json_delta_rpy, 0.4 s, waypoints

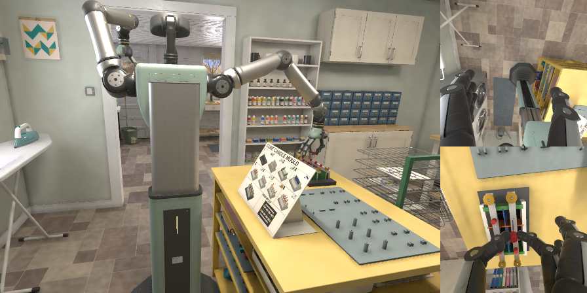R 63 -814 1017, 1 1 -100, 4 100 1, 8, tips 0 -14 145, 23 77 145, 0 12 146, -23 81 144. L 502 219 1434, 0 0 -100, 0 -100 0, 126, tips 0 76 145, 23 -74 147, 0 -74 147, -23 -74 147. Base. Camera -1196 82 1432, 93 -25 -26, -25 -97 3

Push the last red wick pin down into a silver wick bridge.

{"right": {"position": {"x": -0.9, "y": 0.2, "z": -12.1}, "rotation": {"roll": 0.2, "pitch": -0.1, "yaw": 0.0}, "grip": 0.00, "thumb": {"thumb_x": 0.0, "thumb_y": 10.5, "thumb_z": -4.5}, "index": {"index_x": 0.0, "index_y": 0.8, "index_z": 0.2}, "middle": {"middle_x": 0.0, "middle_y": -15.6, "middle_z": -7.4}, "ring": {"ring_x": 0.0, "ring_y": -0.3, "ring_z": 0.2}}, "left": {"position": {"x": -0.2, "y": -0.2, "z": 0.1}}, "base": {"forward": 0.1, "left": 0.0, "turn_left": 0.0}}
